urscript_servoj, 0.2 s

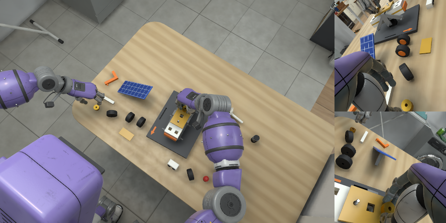R joints 105 20 -80 62 102 -63 -45, 603 -5 118, 0 -1 -100, 18 98 -1, 16, tips 16 30 124, 24 60 125, 7 62 126, -10 42 56. L joints 97 88 -89 111 104 -41 -38, 422 329 78, 1 1 -100, -64 76 0, 38, tips 15 -20 124, 24 -73 126, 6 -73 125, -10 -41 66. Torso joints 430. Base. Camera 271 -150 1058, 28 19 -94, 58 -82 0
servoj([1.8243, 0.3576, -1.3913, 1.0860, 1.7866, -1.0929, -0.7825]) # right
rq_move(212) # right
set_thumb([0.016, 0.030, 0.124]) # right
set_index([0.024, 0.060, 0.125]) # right
set_middle([0.007, 0.062, 0.126]) # right
set_ring([-0.010, 0.042, 0.056]) # right
servoj([1.6898, 1.5356, -1.5562, 1.9435, 1.8221, -0.7168, -0.6658]) # left
rq_move(155) # left
set_thumb([0.015, -0.020, 0.124]) # left
set_index([0.024, -0.073, 0.126]) # left
set_middle([0.006, -0.073, 0.125]) # left
set_ring([-0.010, -0.041, 0.066]) # left
set_torso([0.430])
set_base([0.000, 0.000, 0.0000])

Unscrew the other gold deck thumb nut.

servoj([1.8279, 0.2134, -1.3225, 0.7828, 1.8944, -1.3291, -1.2308]) # right
rq_move(252) # right
set_thumb([0.016, 0.038, 0.121]) # right
set_index([0.023, 0.056, 0.124]) # right
set_middle([0.006, 0.057, 0.124]) # right
set_ring([-0.010, 0.043, 0.056]) # right
set_thumb([0.015, -0.021, 0.124]) # left
